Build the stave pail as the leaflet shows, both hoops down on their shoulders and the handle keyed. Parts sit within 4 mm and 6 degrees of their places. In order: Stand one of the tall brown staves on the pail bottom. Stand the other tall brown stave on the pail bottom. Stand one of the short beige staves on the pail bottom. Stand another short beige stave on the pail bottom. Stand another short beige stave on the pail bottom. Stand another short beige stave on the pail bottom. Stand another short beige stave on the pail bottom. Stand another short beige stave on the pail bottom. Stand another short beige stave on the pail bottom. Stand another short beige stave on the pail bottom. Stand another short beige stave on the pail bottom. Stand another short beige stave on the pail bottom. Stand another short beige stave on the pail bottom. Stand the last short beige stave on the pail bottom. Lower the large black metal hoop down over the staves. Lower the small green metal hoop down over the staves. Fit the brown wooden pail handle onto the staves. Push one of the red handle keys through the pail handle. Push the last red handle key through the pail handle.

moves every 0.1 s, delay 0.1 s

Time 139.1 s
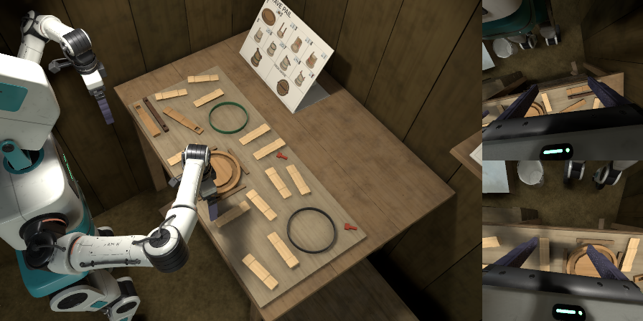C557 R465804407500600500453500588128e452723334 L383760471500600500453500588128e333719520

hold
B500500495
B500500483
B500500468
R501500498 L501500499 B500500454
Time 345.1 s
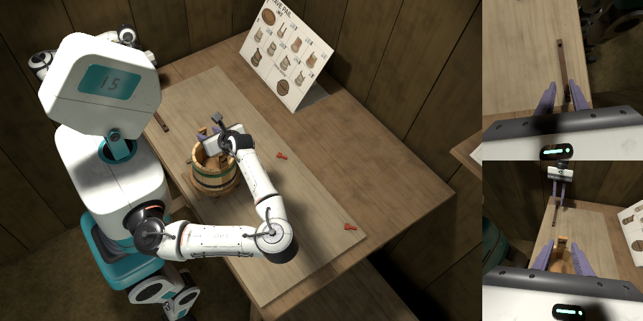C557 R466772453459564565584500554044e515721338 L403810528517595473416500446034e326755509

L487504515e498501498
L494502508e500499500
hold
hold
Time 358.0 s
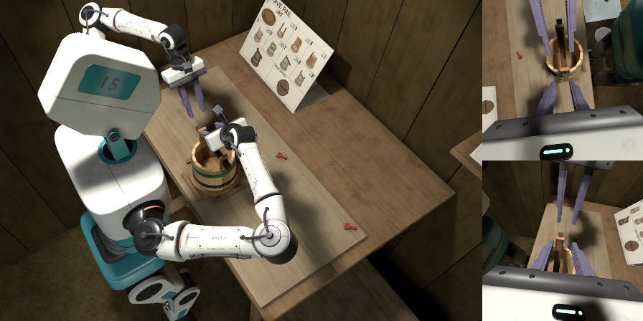C557 R473767451464570562583494555045e513718336 L462767469522594473419502442034e384715523

R548519490494497484500 L550517497495492494500
R548519489493497484491 L550519498495492493503e524506499
R548519487493496484500 L548522499495492492500e523507498
R548518486492496484500 L547524498494492492500e522511499
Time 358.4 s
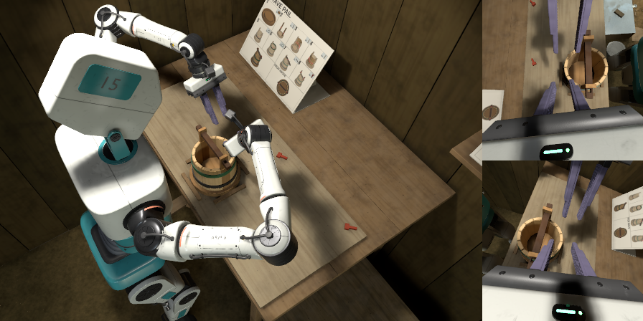C557 R494775446479582553577480561045e513718335 L484775468533589469426504432034e395717522

R548518485492496484500 L546525498494493493500
R547518484492496484500 L545527498494493493500
R546519482491496485500e499497502 L544529498494492492500
R546518481491496486500e499497503 L543529498494492492500
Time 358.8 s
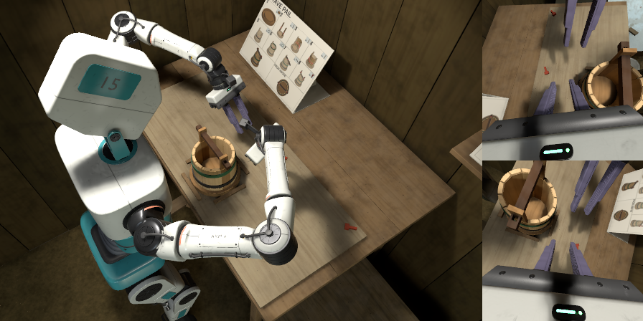C557 R515783439496591542567472569036e513718336 L504787467545582465434504425037e407725521

R546517480491495486500e500499503 L541530498494493493500
R545518478490495486500 L540532498493493493500
R544517477489495486500 L540533498493493493500
R543517476489495486500 L537532499494493493500
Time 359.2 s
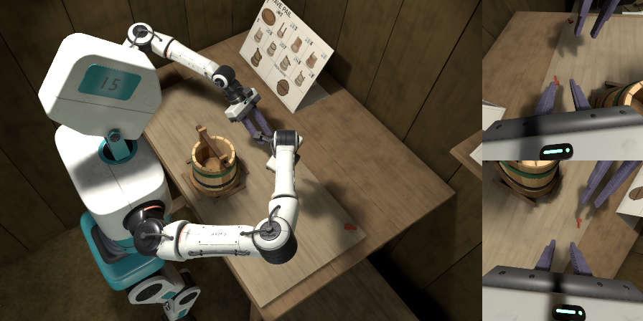C557 R535791429513595528555470578036e514718337 L522801465556574463443502418037e417736518

R543516475489495487500 L529525499495495494500
R543516474489496488500 L519517499496497496500
R542516473488496488500e501501505 L509508500
R541516472488495488500e501500505 L502502501500499499500
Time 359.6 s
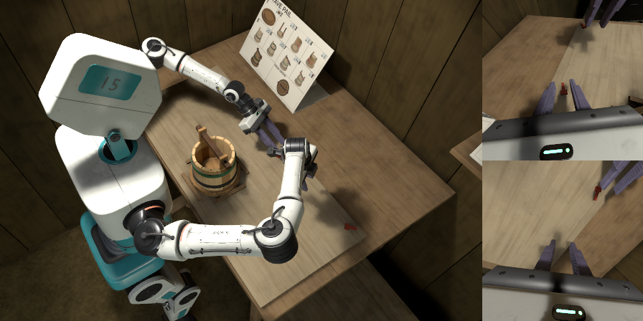C557 R554799418529595513543475587036e514720338 L533810465563567461448499415037e422744516

R540514471488495488500e502504503 L500500501
R539515469487495489500e504512500
R539515469486495489500e505516500
R537515469487496490500e505518500
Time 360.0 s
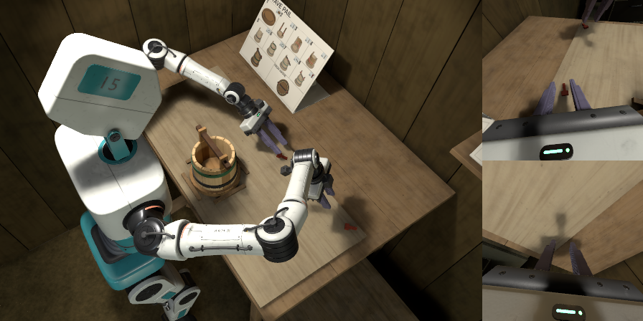C557 R572805404544590497533487594036e516724339 L533810465564567462449500414037e422744516

R531512473489497492500e504516500
R523509479491498493500
R514505487494499495500
R507502493497499498500e501506498
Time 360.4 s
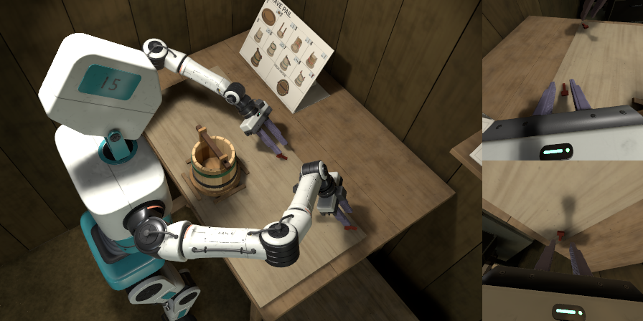C557 R584811393554583486528499596036e517729339 L533810465564567462449500414037e422744516

hold
R501501499
R500500501
hold
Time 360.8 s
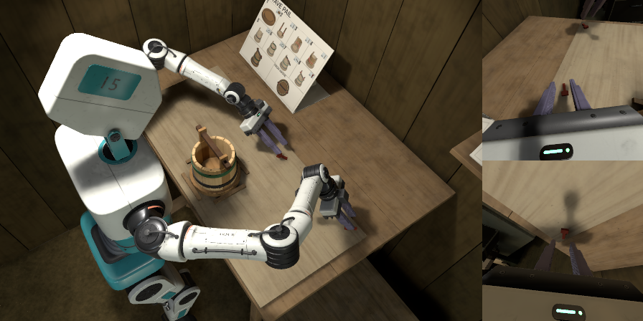C557 R585811392555582485527500596036e517730338 L533810465564567462449500414037e422744516

hold
hold
R500507500500499499500
R500515501500498499500
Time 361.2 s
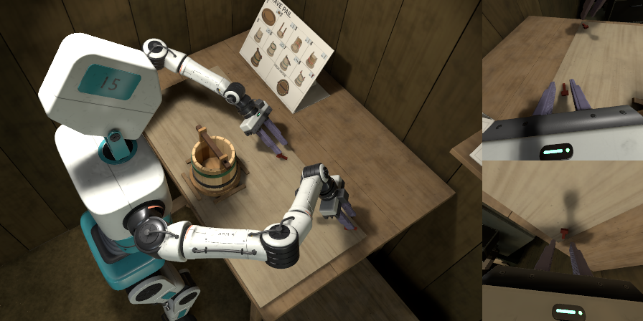C557 R585812392556582485526500596036e517731339 L533810465564567462449500414037e422744516

R500519500500498500500
R500518500
R500514500
R500510501
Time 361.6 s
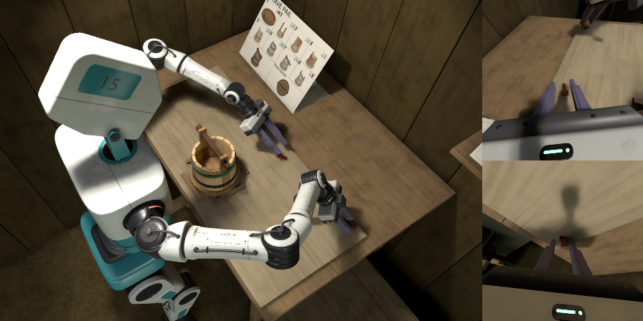C557 R585819392556582486525500597036e518734339 L533810465564567462449500414037e422744516

R500505500
hold
hold
R500500500500500500463
hold
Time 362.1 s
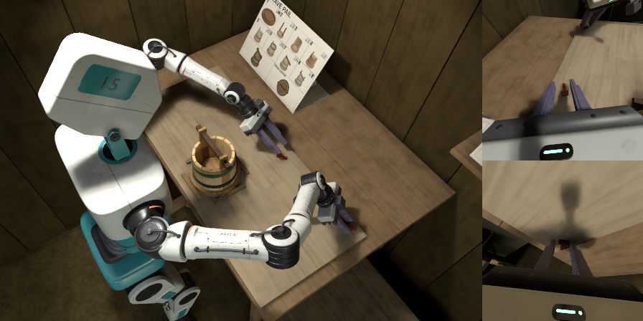C557 R585821392556582486525500597036e518735340 L533810465564567462449500414037e422744516

hold
hold
hold
hold
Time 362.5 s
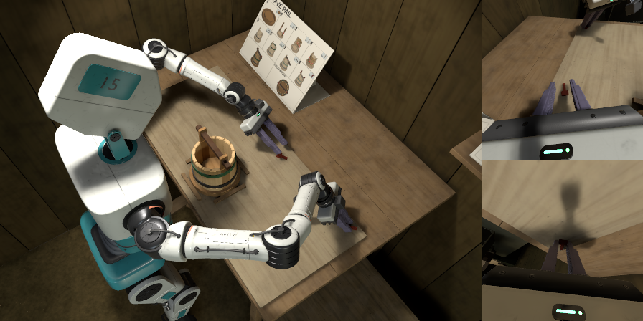C557 R585821392556582486525500597021e518735340 L533810465564567462449500414037e422744516

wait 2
R500495500
R500489500
R500484500
R498482500
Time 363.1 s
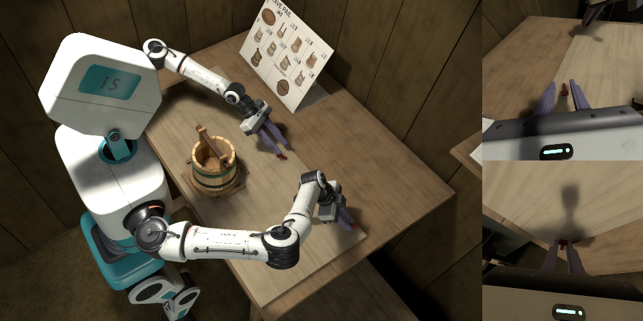C557 R585817392556582486525500597021e518733339 L533810465564567462449500414037e422744516

R493481503504501503500
R486482505509502506500
R476483508512503508500
R467485510514504510500
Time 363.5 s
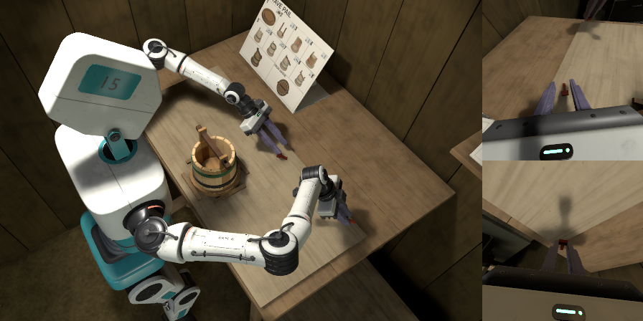C557 R579808394550587495528490596021e516730332 L533810465564567462449500414037e422744516

R463486511514505511500
R463485512514505511500
R463485512514505512500e493496482
R462485511513505513500
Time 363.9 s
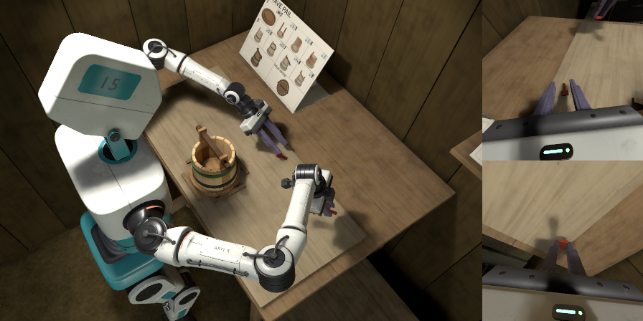C557 R562801400535593511537475589021e513728323 L533810465564567462449500414037e422744516

R462485511513505514500
R462485512513505514500
R462485512512505514500
R462484512511505514500
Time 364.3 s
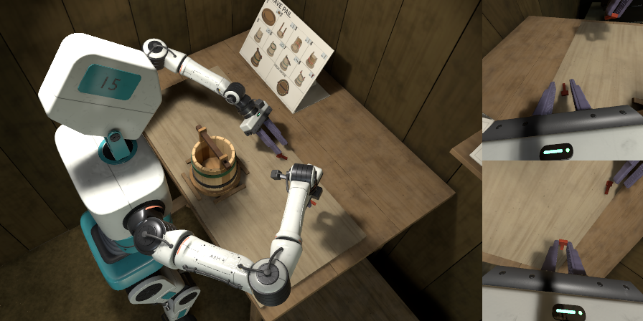C557 R546795405518594528550467580021e509729315 L533810465564567462449500414037e422744516

R463483511511505515500
R463483511511505515500
R462483511510504515500
R462483511510504516500e494501490
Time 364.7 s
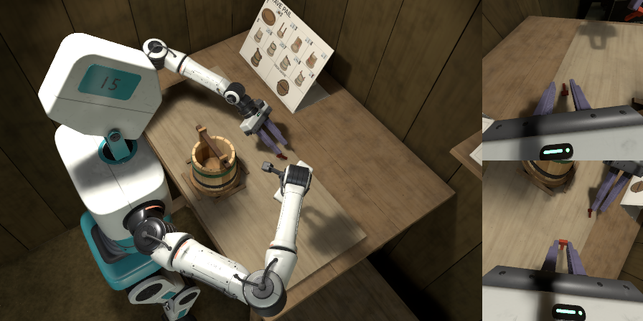C557 R529787410500591542563467570021e507731310 L533810465564567462449500414037e422744516

R462483511509504516500
R462483511509504516500
R463482511509504517500
R463482510508504517500
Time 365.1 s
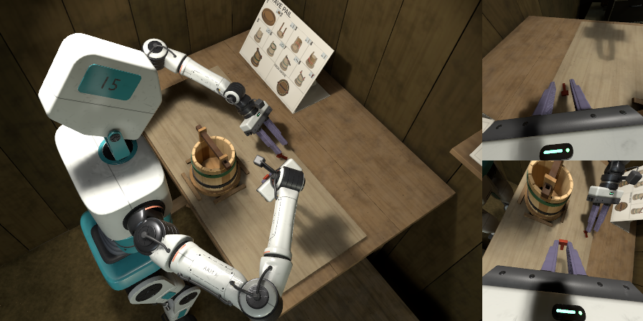C557 R512779415483581555575474561021e504732306 L533810465564567462449500414037e422744516

R462481510507503517500
R463481510507502518500
R463481510507502518500
R464483511506502517500
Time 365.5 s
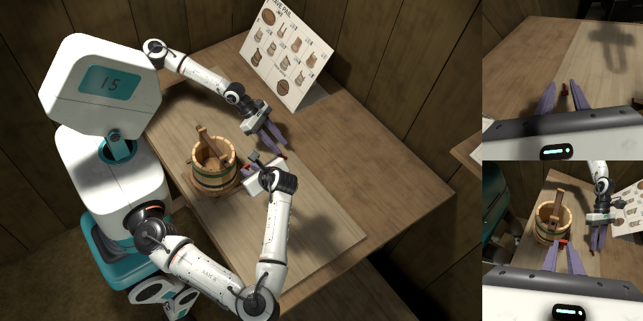C557 R495771420465568565582489556021e503734304 L533810465564567462449500414037e422744516

R469488513505501515500
R475495515504501512500e503499504
R484502513
R491504510501500502500
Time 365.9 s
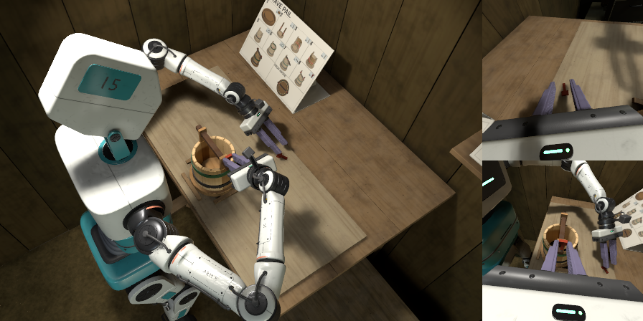C557 R484768426456558569584500554021e504734305 L533810465564567462449500414037e422744516

R495504506
hold
R500501501
hold
R500500500
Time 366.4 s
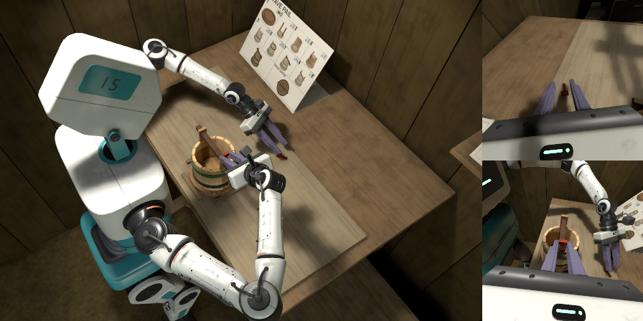C557 R483769428455557569584500554021e505734307 L533810465564567462449500414037e422744516

hold
hold
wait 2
R499502500499500499500 L500507499
R498504500 L500514499500499500500
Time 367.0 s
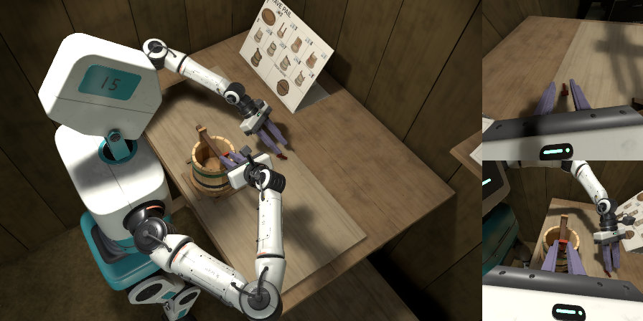C557 R483769428456558569584500554021e505734307 L533811465564567462449500414037e422744516

R499505500499500499500 L500518499
R500505500 L500517499
R500506500 L500514499
R500506500 L500510500
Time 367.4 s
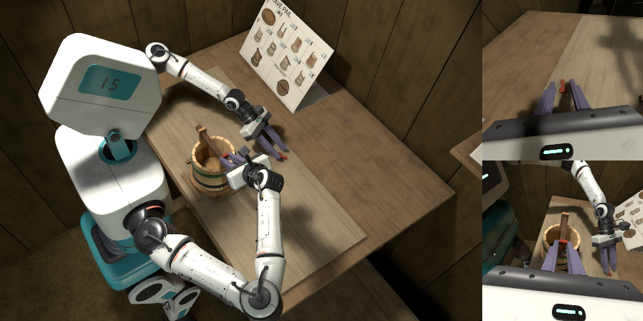C557 R483772428456559568584500554021e506734307 L533819464564567462449500414037e424748515

R500504499 L500505501
L500502500
hold
L500500500500500500463
hold
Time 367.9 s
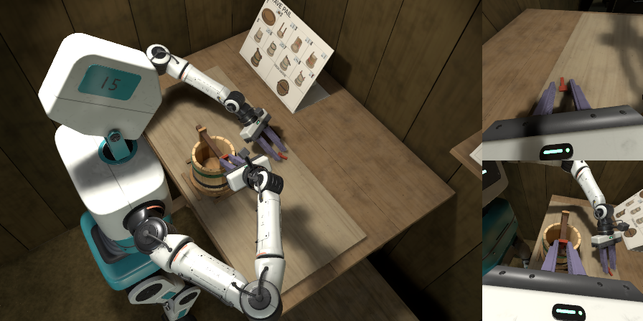C557 R483773428456559568584500554021e506735307 L533820465564567462449500414037e424749515

hold
hold
hold
hold
hold
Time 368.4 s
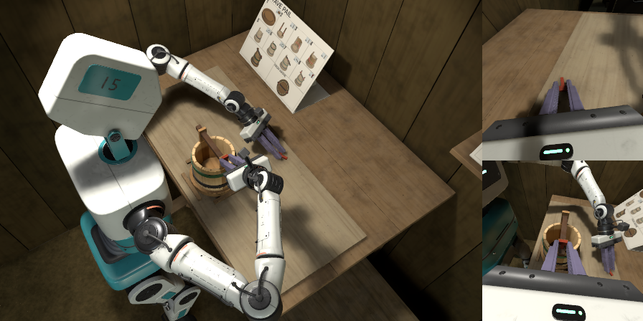C557 R483773428456559568584500554021e506735307 L533820465564567462449500414021e424749515

hold
R500503500 L500495500
R500507500 L500489500
R500509500 L500484500
R500508500 L500482500
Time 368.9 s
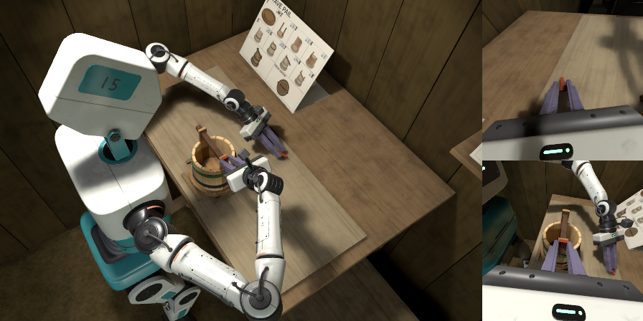C557 R483775428456559568584500554021e506736307 L533816465564567462449500414021e423747515

R500506500 L497481501497497502500e497485502
R500504500500500500515 L494483503493494505500
R500502500 L489486506490491507500
L484489507488490509500
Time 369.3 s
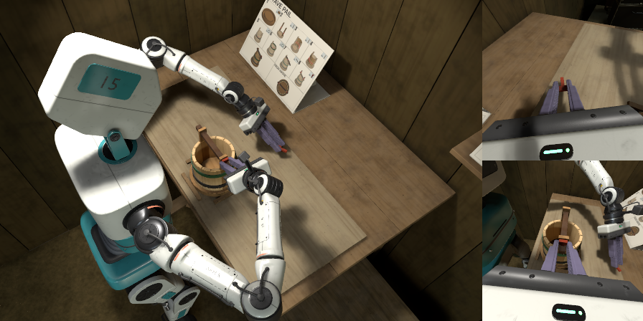C557 R483777428456558568584500554021e506736307 L530809466563568462458489410021e420741517

L483490508487489509500
L483490508487489509500
L483491507488489509500
R500499500 L482490507488489509500
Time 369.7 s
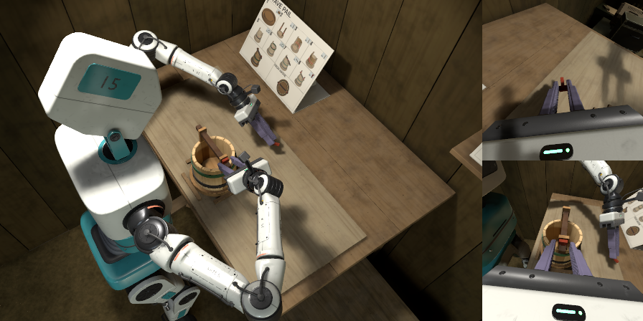C557 R483777428456559568584500554036e506736307 L523804470560569459477466409021e413738521

R503494496 L482490507488489509500
R506489491500500500494 L482490506488489510500
R508487488 L482490505488489510500
R507487489 L482490505489489510500
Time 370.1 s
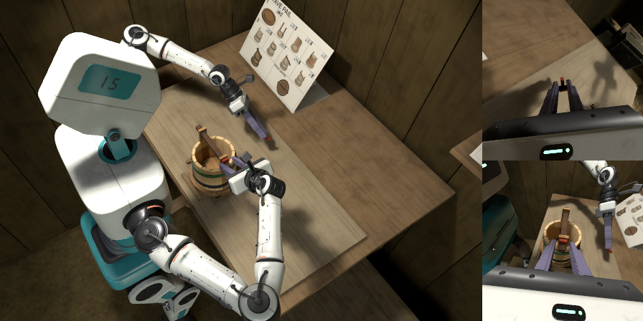C557 R485773424456559568584500554032e504736304 L514800473557570457499448415021e406735524

R505491494 L482490505489489510500
L482490504489489510500
R500500500 L482490504489489510500
L482489504489488510500
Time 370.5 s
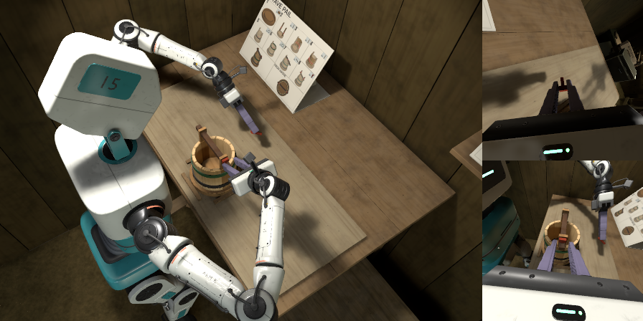C557 R486771423456559568584500554030e503736303 L506795475555571455522436426021e399731526

L481489502489488510500e485488501
L481489502489489510500
L481490502489489511500
L481490501490489511500
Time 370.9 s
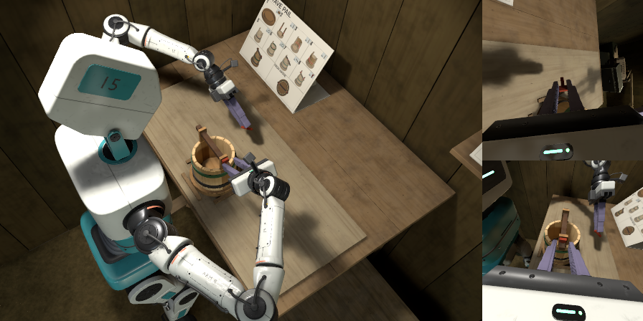C557 R486771423456559568584500554030e503736303 L498790476552571453545430444021e392727526

L482489501490489510500
L482489500490488511500
L481490500490488511500
L481490499490489511500
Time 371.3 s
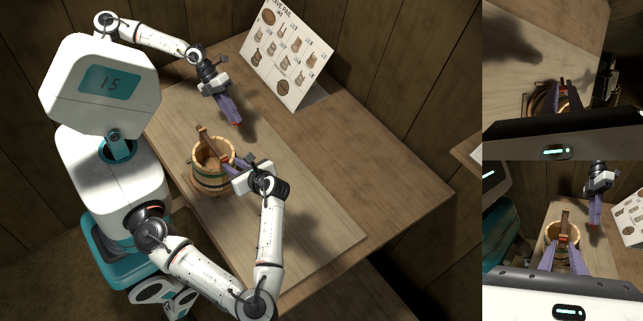C557 R486771423456559568584500554030e503736303 L490785476549572451565432465021e385724527

L481489499490489511500
L482489498490488511500
L482489497491488511500
L481490496491489511500
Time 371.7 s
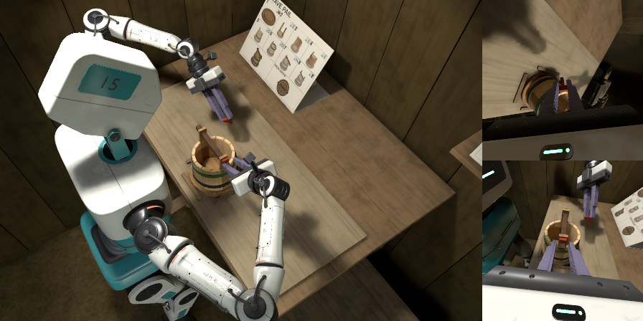C557 R486771423456559568584500554030e503736303 L481781476546573449580441488021e378722526

L481489497491488512500
L482490496491488512500
L482490495491488511500
L481489495491488511500
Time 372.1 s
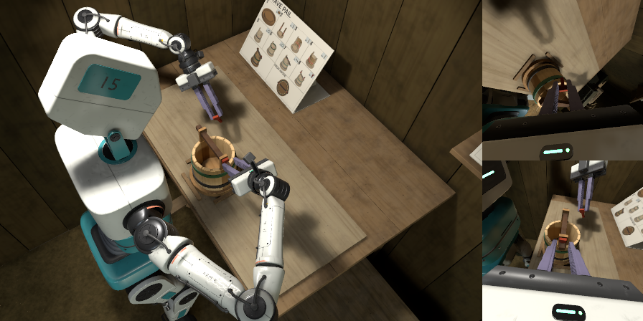C557 R486771423456559568584500554030e503736303 L473776474543573448589456512021e371720525

L481489495491489512500e487502499
L482490494491489512500
L483490493492488512500
L482490493492488512500e488504499
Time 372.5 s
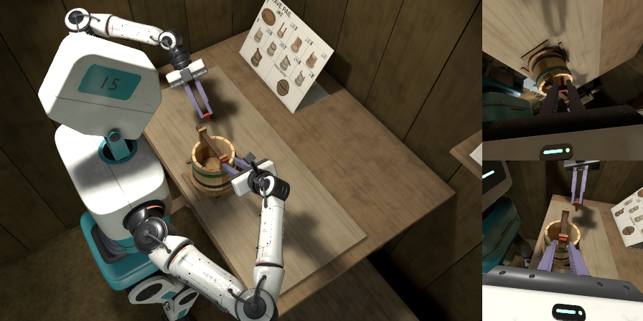C557 R486771423456559568584500554030e503736303 L465771472540574446591475533021e365721525

L482490493492488512500e488507500
L484491492492488512500
L490495488493490511500
L498501486495493508500
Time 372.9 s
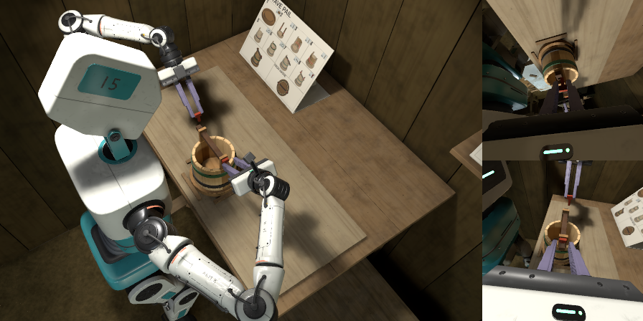C557 R486771423456559568584500554030e503736303 L458767468537574444586496551021e361722524

L503504487497497504500
L505505490499499501500
L504504494
L502502497
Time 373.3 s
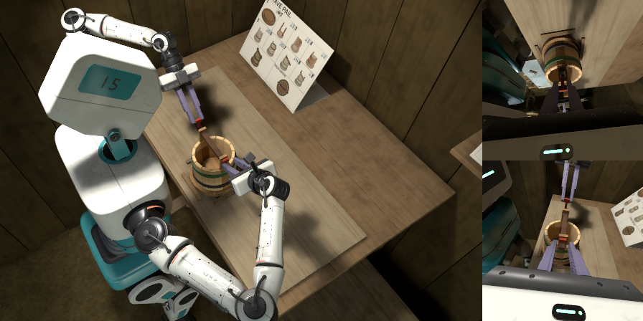C557 R486771423456559568584500554030e503736303 L460769463536574444584500554021e364720524

hold
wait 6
L502502501
L503504501501499500500
L502506501
